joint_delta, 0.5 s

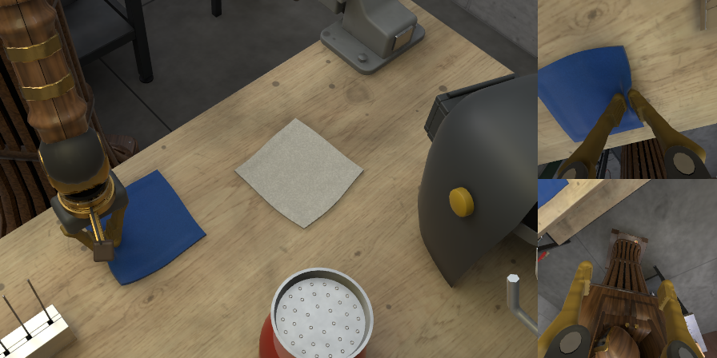R joints 133 5 76 110 129 70 -87, 294 50 1160, 0 0 -100, 0 -100 0, 100. L joints 123 3 -12 99 21 -24 12, 466 320 916, 1 0 -100, 64 -77 0, 5. Torso joints 474. Camera 869 545 1711, -55 0 -83, -6 100 4

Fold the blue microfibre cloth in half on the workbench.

R500499500499500500500500 L503510500507497507492496
